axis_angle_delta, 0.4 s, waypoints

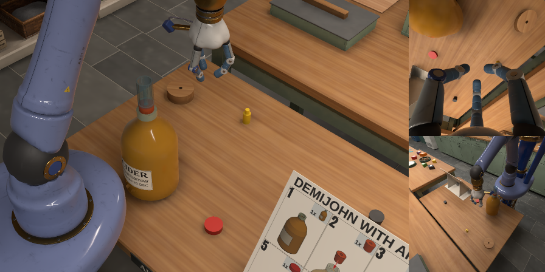R 523 12 274, 0 1 -100, 100 10 0, 31, tips 0 -24 146, 20 12 146, -20 12 146. Base. Camera -231 -662 1080, 52 47 -71, 68 -73 2

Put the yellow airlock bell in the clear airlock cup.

position: 12.0 -0.5 -11.7; rotation: -0.50 -0.87 0.02 1.0; gripper: 3.2; thumb: 0.0 0.0 0.0; index: 0.1 0.0 0.0; middle: -0.1 0.0 0.0
base: 0.0 0.0 0.0
